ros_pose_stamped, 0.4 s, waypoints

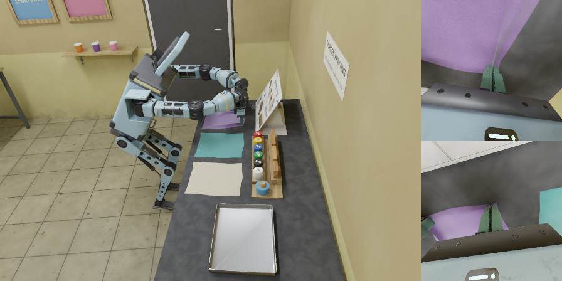R 669 -87 14, 0 -1 -100, 0 -100 1, 3. L 672 65 14, 1 1 -100, 0 100 1, 3. Base. Camera 759 -1808 1112, -14 80 -58, 99 12 -9
right_pose: {position: {x: 0.6692, y: -0.0874, z: 0.0136}, orientation: {x: 1.000, y: 0.000, z: 0.001, w: 0.003}}
right_gripper: {position: 0.0027}
left_pose: {position: {x: 0.6724, y: 0.0651, z: 0.0137}, orientation: {x: 0.000, y: 1.000, z: 0.003, w: 0.003}}
left_gripper: {position: 0.0029}
base: {forward: 0.0000, left: 0.0000, turn_left: 0.000}

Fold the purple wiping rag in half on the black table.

right_pose: {position: {x: 0.6681, y: -0.0860, z: 0.0167}, orientation: {x: 1.000, y: 0.002, z: 0.002, w: 0.003}}
right_gripper: {position: 0.0046}
left_pose: {position: {x: 0.6704, y: 0.0628, z: 0.0167}, orientation: {x: -0.002, y: 1.000, z: 0.002, w: 0.001}}
left_gripper: {position: 0.0056}
base: {forward: -0.0001, left: 0.0001, turn_left: 0.000}
